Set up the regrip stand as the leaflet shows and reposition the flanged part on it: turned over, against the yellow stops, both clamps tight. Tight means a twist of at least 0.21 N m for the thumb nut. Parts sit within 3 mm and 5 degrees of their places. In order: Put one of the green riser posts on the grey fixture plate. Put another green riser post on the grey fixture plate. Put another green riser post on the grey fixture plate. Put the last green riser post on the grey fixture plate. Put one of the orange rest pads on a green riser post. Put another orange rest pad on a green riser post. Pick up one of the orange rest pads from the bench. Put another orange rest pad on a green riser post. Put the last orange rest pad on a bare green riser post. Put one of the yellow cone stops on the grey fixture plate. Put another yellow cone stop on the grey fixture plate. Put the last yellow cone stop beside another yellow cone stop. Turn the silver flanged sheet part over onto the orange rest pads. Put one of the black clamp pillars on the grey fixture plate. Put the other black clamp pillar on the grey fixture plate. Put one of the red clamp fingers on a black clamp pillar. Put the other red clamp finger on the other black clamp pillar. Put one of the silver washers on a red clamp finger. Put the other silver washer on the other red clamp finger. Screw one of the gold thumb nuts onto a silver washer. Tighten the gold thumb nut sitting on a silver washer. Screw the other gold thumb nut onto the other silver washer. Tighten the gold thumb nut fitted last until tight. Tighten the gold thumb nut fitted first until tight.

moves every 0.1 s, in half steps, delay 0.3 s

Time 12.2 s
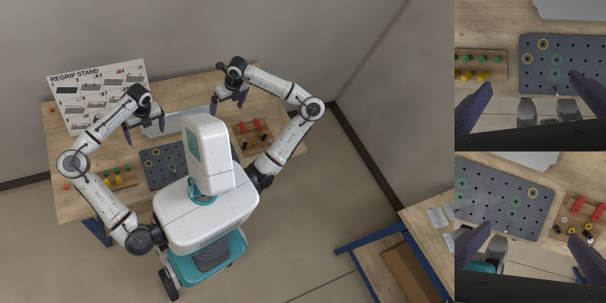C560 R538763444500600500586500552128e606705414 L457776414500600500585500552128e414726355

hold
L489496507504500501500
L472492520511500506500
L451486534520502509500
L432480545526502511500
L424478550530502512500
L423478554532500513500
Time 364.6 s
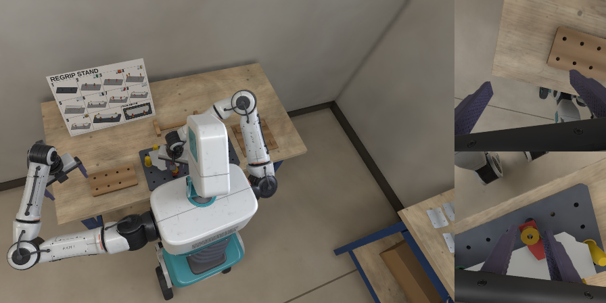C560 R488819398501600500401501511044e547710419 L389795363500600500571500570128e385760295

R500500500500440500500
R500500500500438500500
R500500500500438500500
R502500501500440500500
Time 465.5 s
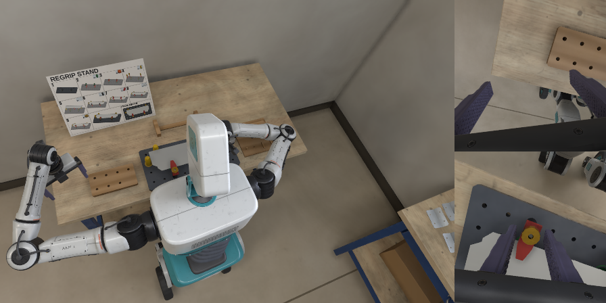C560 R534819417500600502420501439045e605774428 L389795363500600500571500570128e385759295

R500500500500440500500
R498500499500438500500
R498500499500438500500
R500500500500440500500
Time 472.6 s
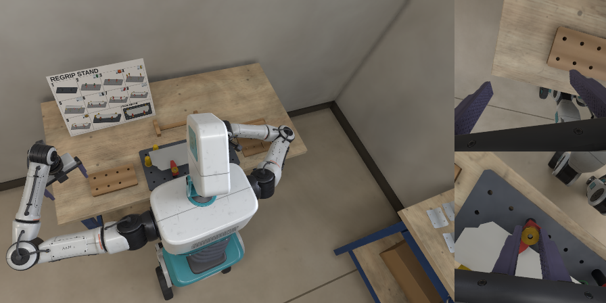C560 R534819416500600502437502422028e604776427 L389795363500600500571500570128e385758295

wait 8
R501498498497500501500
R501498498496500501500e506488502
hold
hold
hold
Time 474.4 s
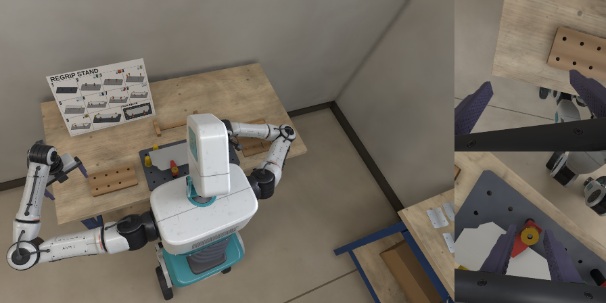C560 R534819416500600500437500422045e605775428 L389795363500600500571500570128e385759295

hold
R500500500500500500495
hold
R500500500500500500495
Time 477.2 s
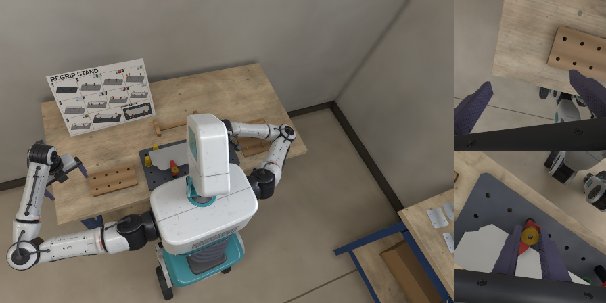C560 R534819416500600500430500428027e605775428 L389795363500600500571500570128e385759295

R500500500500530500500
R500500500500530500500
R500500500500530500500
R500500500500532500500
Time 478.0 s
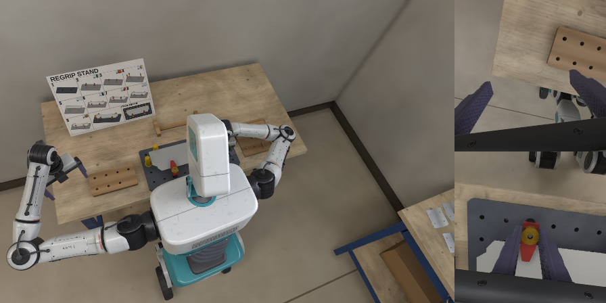C560 R534819416500600500405500468027e605775427 L389795363500600500571500570128e385759295

R500500500500530500500
R500500500500530500500
R500500500498530499500
R500500500498530499500
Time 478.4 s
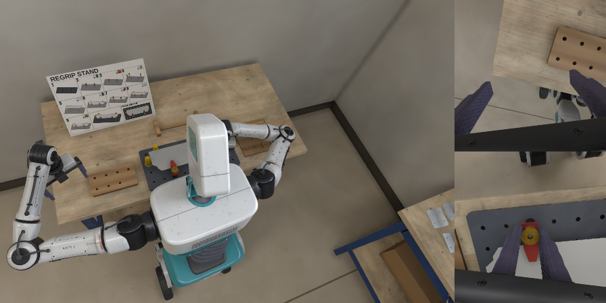C560 R534819416500600500401500488027e605776427 L389795363500600500571500570128e385759295

R500500500500524500500
hold
hold
hold
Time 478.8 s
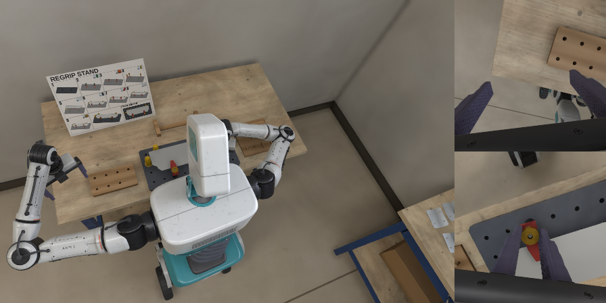C560 R534819416500600500401500513027e605776427 L389795363500600500571500570128e385759295

R500500500500514500500
R500500500500538500500
R500500500500556500500
R500500500500562500500
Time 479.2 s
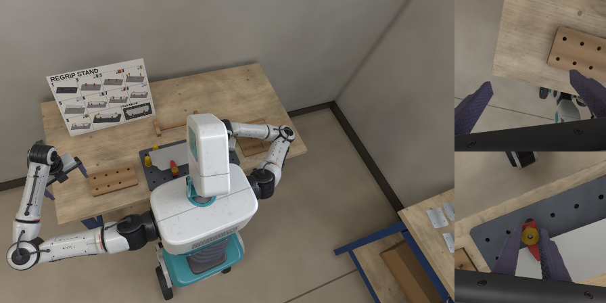C560 R534819416500600500401500517027e605776427 L389795363500600500571500570128e385759295

R500500500500562500500
R500500500500560500500
R500500500500546500500
R500500500500522500500
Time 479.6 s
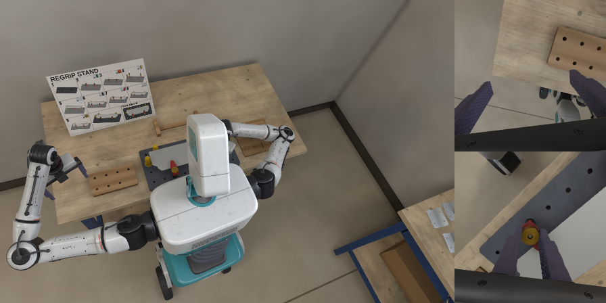C560 R534819416500600500417500555027e604777427 L389795363500600500571500570128e385759295

hold
hold
R500500500500500500515
hold
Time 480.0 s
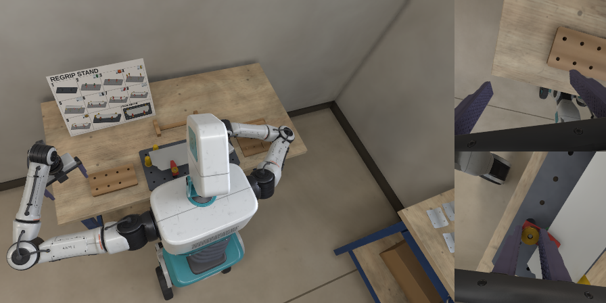C560 R534819416500600500434500575027e604777427 L389795363500600500571500570128e385759295

hold
hold
hold
hold
hold
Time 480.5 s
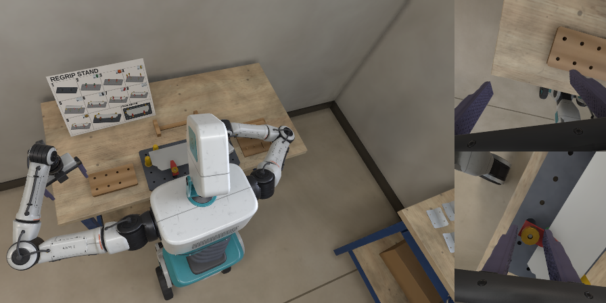C560 R534819416500600500434500575042e604777427 L389795363500600500571500570128e385759295

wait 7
R500500500500486500500
R500500500500462500500
R500500500500444500500
R500500500500438500500
R500500500500438500500
R500500500500440500500
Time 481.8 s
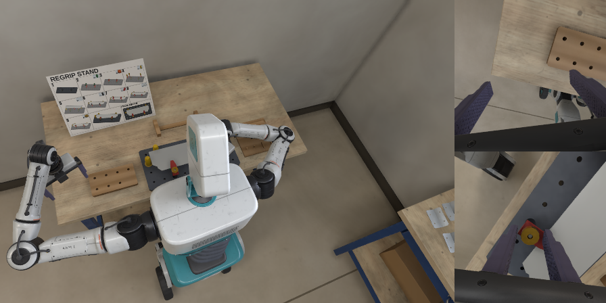C560 R534819416500600500421500562042e604777427 L389795363500600500571500570128e385759295

R500500500500440500500
R500500500500440500500
R500500500499438502500
R500500500499438502500
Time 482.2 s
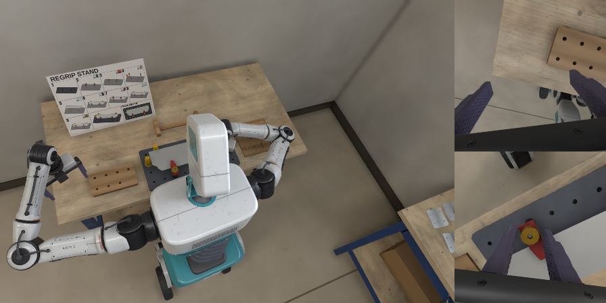C560 R534819416500600500402500520042e604777427 L389795363500600500571500570128e385759295

R502500501500440500500
R500500500500440500500
R501500498500438500500
R501500498500438500500
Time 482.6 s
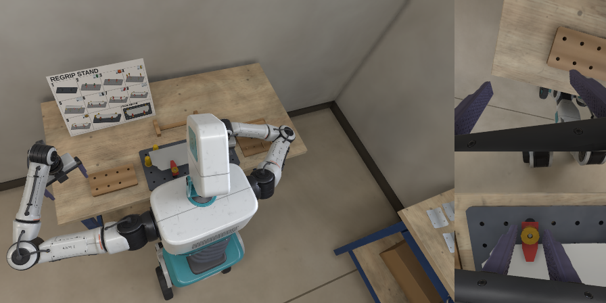C560 R534819416500600499404500473042e605776427 L389795363500600500571500570128e385759295

R500500500500440500500
R500500500500440500500
R500500500501438503500
R500500500499438502500
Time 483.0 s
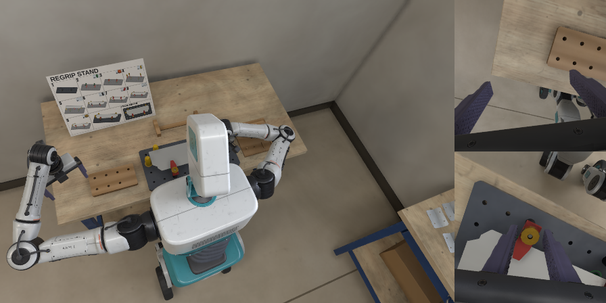C560 R534819416500600499426500433042e605776428 L389795363500600500571500570128e385759295

R500500500500440500500
R500500500500440500500
R500500500500438500500
R500500500500438500500
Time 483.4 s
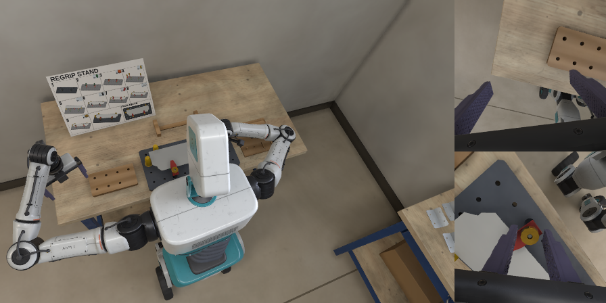C560 R534819416500600499464499407042e605776427 L389795363500600500571500570128e385759295

R500500500500440500500
R500500500500440500500
R500500500500438500500
R499500502500438500500
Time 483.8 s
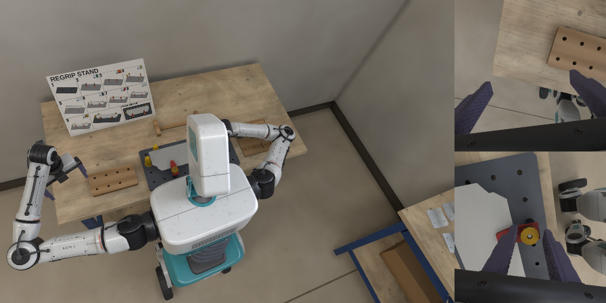C560 R534819416500600500510500400042e605775428 L389795363500600500571500570128e385759295

R499500502499440502500
R498500499499454502500
R501500498500478500500
hold
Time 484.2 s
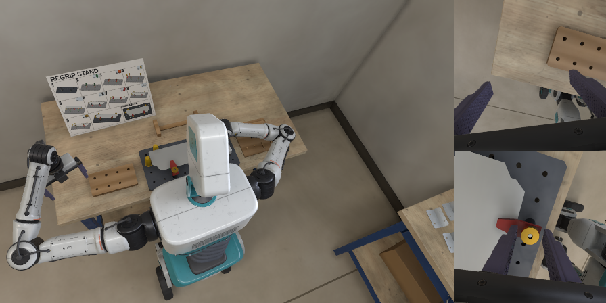C560 R534819416500600500553500415042e604775428 L389795363500600500571500570128e385759295

R500500500
R500500500500500500500
hold
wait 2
R500500500500500500495
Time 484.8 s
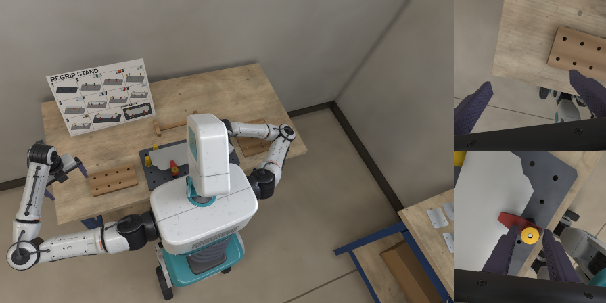C560 R534819416500600500566500425042e605775428 L389795363500600500571500570128e385759295

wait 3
R500500500500500500495
hold
R500500500500500500495
hold
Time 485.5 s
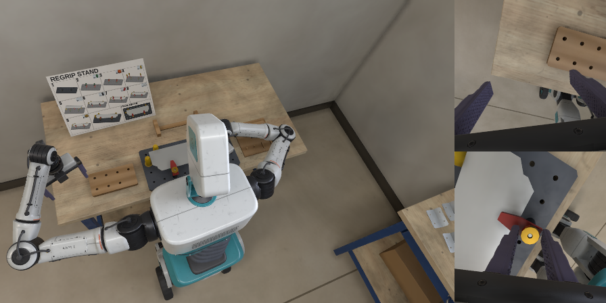C560 R534819416500600500566500425032e605775428 L389795363500600500571500570128e385759295

R500500500500500500495
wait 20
R500500500500518500500
R500500500500550500500
R500500500500572500500
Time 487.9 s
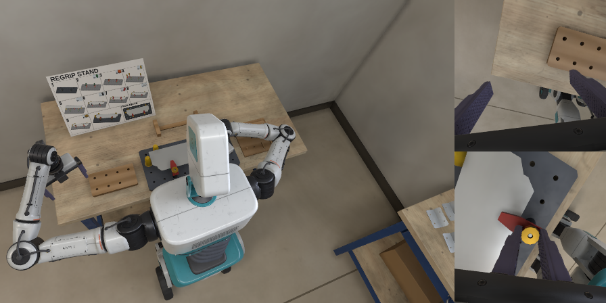C560 R534819416500600500566500425027e605775428 L389795363500600500571500570128e385759295

R500500500500578500500
R500500500500578500500
R500500500500580500500
R500500500500580500500
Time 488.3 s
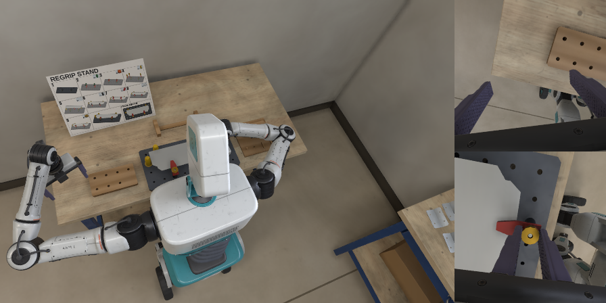C560 R534819416499600500532500405027e605775428 L389795363500600500571500570128e385759295

R500500500498580499500
R500500500498580499500
R500500500500494500500
hold
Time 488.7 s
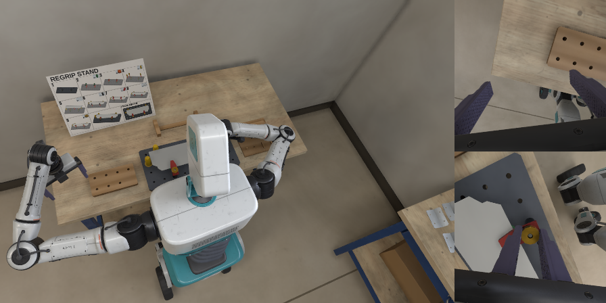C560 R534819416499600500474500403027e605776427 L389795363500600500571500570128e385759295

hold
R500500500500500500500
hold
R500500500500500500515
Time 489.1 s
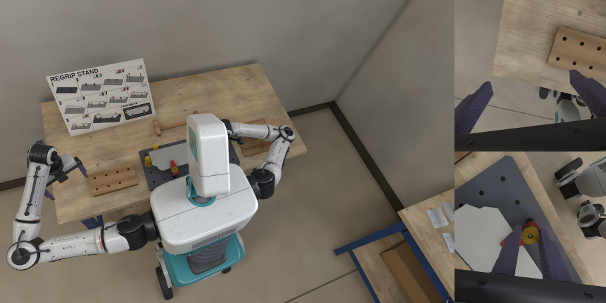C560 R534819416500600500470500405028e605776427 L389795363500600500571500570128e385759295

hold
hold
hold
hold
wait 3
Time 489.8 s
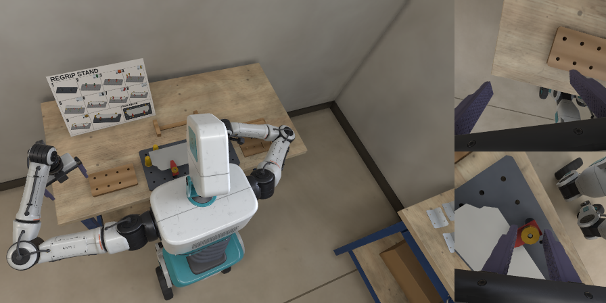C560 R534819416500600500470500405042e605776427 L389795363500600500571500570128e385759295

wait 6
R500500500500490500500
R500500500500466500500
R500500500500446500500
R500500500500440500500
R500500500500440500500
R500500500500440500500
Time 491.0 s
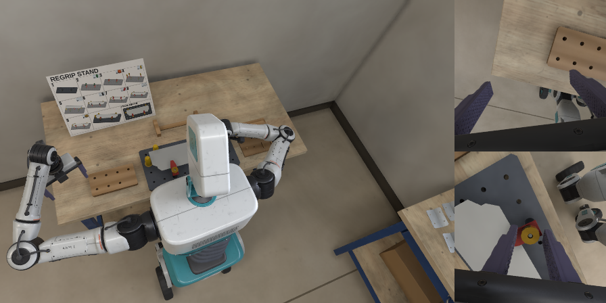C560 R534819416500600500481500402042e605776427 L389795363500600500571500570128e385759295

R500500500500438500500
R500500500500438500500
R500500500500440500500
R500500500500450500500
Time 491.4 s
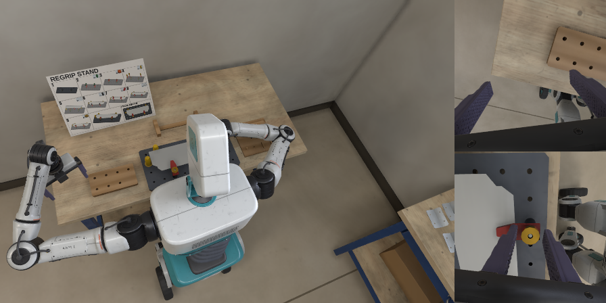C560 R534819416500600500526500404042e604776428 L389795363500600500571500570128e385759295

R500500500500472500500
hold
hold
hold
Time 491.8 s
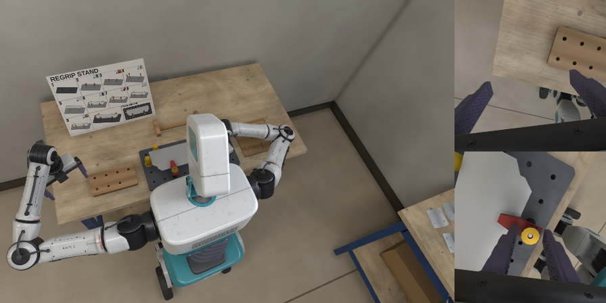C560 R534819416500600500565500424042e604776428 L389795363500600500571500570128e385759295

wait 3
R501500498500500500495
hold
hold
R500500500500500500495
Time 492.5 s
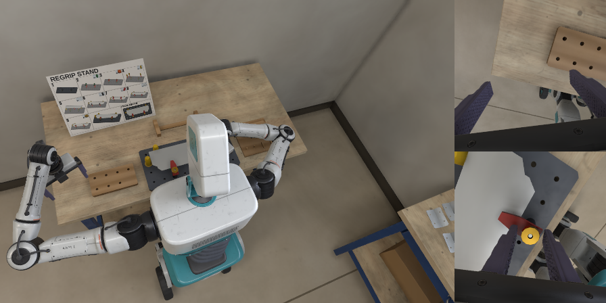C560 R534819416500600500567500426042e604776428 L389795363500600500571500570128e385759295

hold
R500500500500500500495
hold
R500500500500500500495
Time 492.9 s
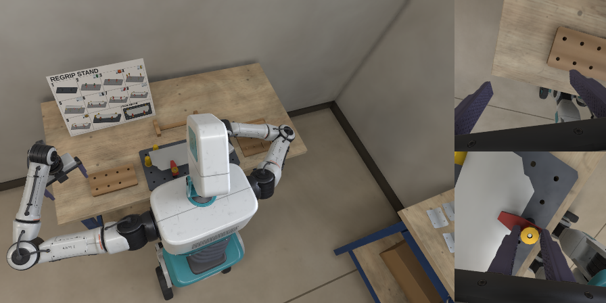C560 R534819416500600500567500426034e604776428 L389795363500600500571500570128e385759295

hold
R500500500500500500495
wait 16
R502500501500502500500
R502500501500512500500
R500500500500520500500
R500500500500522500500
R500500500500520500505
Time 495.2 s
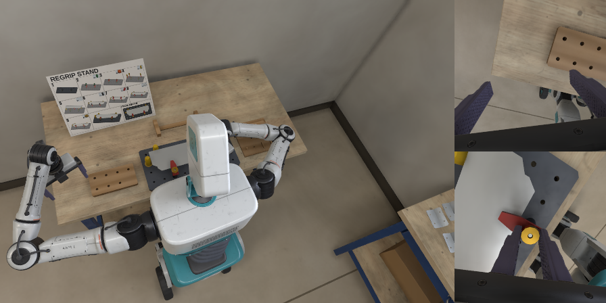C560 R534819416500600500567500426029e604776428 L389795363500600500571500570128e385759295

R500500500500520500500
R500500500500522500505
R500500500500522500500
R500500500500522500500
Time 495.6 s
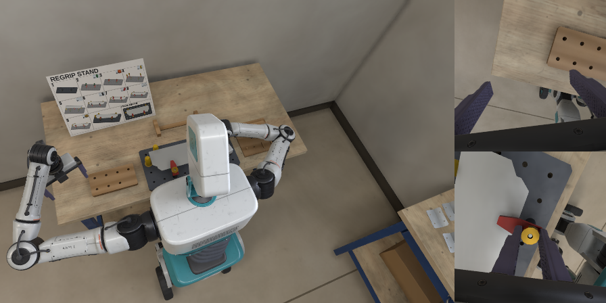C560 R534819416500600500555500416028e605776428 L389795363500600500571500570128e385759295

R500500500500520500500
R500500500500492500500
hold
hold
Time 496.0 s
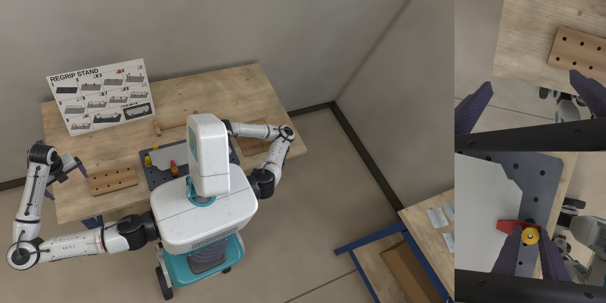C560 R534819416500600500542500409028e604776428 L389795363500600500571500570128e385759295

hold
hold
R500500500500500500515
hold
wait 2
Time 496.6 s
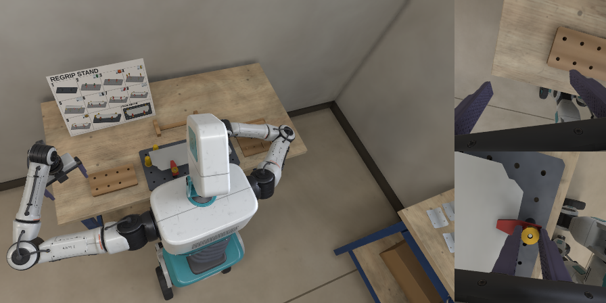C560 R534819416500600500545500411028e604776428 L389795363500600500571500570128e385759295

hold
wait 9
R500478500e500480506
R500458500e498458512
R499456502500496500500e501452511
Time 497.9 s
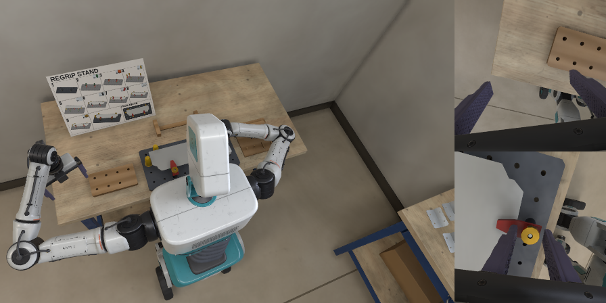C560 R534819416500600500545500411043e604776428 L389795363500600500571500570128e385759295

R497464501499490502503e502456507
R492472499501480504500e507458504
R488478498502470507505e508460501
R484482499502464507500
